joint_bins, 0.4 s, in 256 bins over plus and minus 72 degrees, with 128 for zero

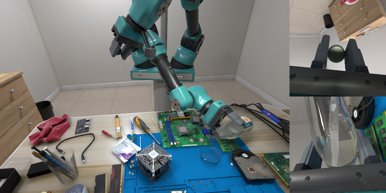R joints -24 79 66 152 29 80, 744 321 831, 68 68 -27, -4 -33 -94, 61. L joints -23 53 53 22 72 59, 726 -78 1094, -10 -65 -75, 69 -59 42, 30. Camera 1205 115 1205, -85 -20 -49, -20 98 -5

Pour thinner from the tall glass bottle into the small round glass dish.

128 128 126 125 127 134 138 128 128 128 128 128 128 0
